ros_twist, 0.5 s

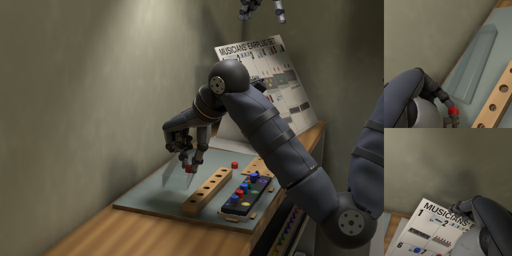R 551 46 344, 0 0 -100, 100 0 0, 96, tips 15 -12 123, 21 106 124, 4 106 125, -13 107 122, -28 104 102. L 447 410 78, 5 0 -100, -99 10 -5, 4, tips 15 -33 124, 16 -59 125, 7 -45 63, -10 -43 56, -22 -42 51. Camera -274 1198 446, 65 -71 -27, -74 -68 3

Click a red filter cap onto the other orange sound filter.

right_twist: {linear: {x: 0.000, y: 0.000, z: 0.000}, angular: {x: 0.00, y: 0.00, z: 0.00}}
right_gripper: {position: 0.096}
right_thumb: {thumb_x: 0.000, thumb_y: 0.000, thumb_z: 0.000}
right_index: {index_x: 0.000, index_y: 0.000, index_z: 0.000}
right_middle: {middle_x: 0.000, middle_y: 0.000, middle_z: 0.000}
right_ring: {ring_x: 0.000, ring_y: 0.000, ring_z: 0.000}
right_little: {little_x: 0.000, little_y: 0.000, little_z: 0.000}
left_twist: {linear: {x: -0.095, y: -0.079, z: -0.001}, angular: {x: 0.00, y: 0.00, z: -0.46}}
left_gripper: {position: 0.000}
left_thumb: {thumb_x: 0.000, thumb_y: 0.000, thumb_z: 0.000}
left_index: {index_x: 0.000, index_y: 0.000, index_z: 0.000}
left_middle: {middle_x: 0.000, middle_y: 0.000, middle_z: 0.000}
left_ring: {ring_x: 0.000, ring_y: 0.000, ring_z: 0.000}
left_little: {little_x: 0.000, little_y: 0.000, little_z: 0.000}
